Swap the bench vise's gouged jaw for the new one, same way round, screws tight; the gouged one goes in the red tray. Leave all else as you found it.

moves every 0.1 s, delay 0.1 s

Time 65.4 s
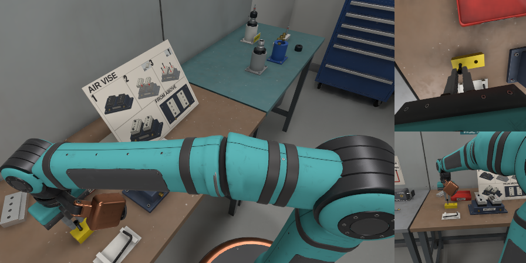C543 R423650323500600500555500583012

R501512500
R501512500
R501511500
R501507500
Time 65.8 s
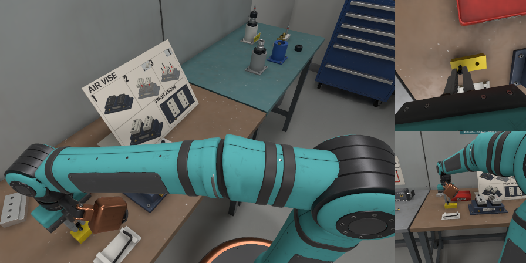C543 R423654323500600500555500583012

hold
hold
R501500500500500500515
R501500500500500500512
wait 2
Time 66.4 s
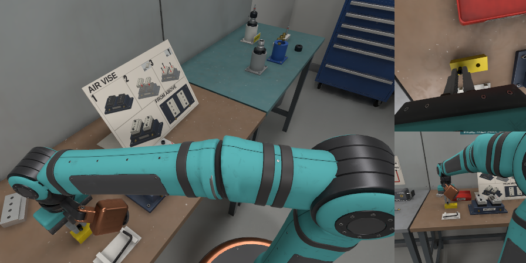C543 R423656323500600500555500583012

hold
hold
R501497500
R501485501
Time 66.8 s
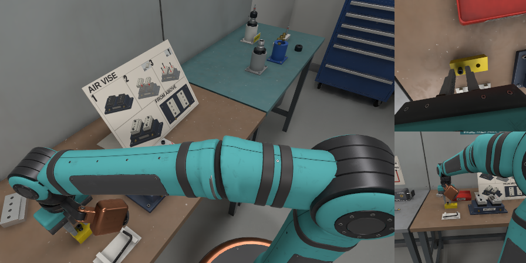C543 R423656323500600500555500583024

R503473502500503500500
R508467509500519500500
R514469516500539500500
R520475524500557500500
